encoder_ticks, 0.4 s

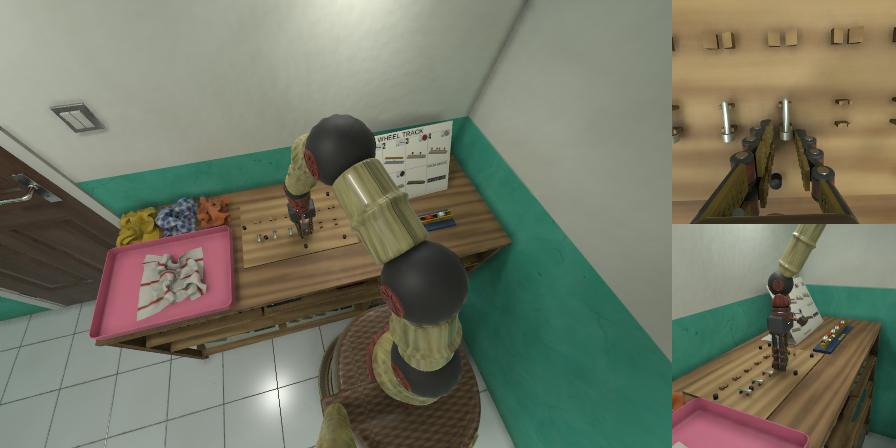R joints -17 25 38 86 0 30 17, 570 166 36, 0 0 -100, 0 -100 0, 23. Torso joints 255. Base. Camera 45 177 931, 50 -13 -85, -25 -97 0
1854,2333,2485,3027,2049,2390,2238,23,255,0,0,2048

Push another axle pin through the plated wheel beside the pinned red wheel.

1857,2332,2486,3028,2049,2389,2236,23,255,0,0,2048
